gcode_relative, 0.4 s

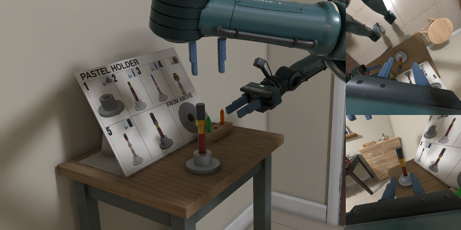R 393 -88 130, 48 84 -26, 87 -50 0, 36. L 392 96 286, 0 0 -100, 83 56 0, 50. Base. Camera 29 966 484, 44 -84 -31, -89 -45 -6

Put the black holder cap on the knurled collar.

M2
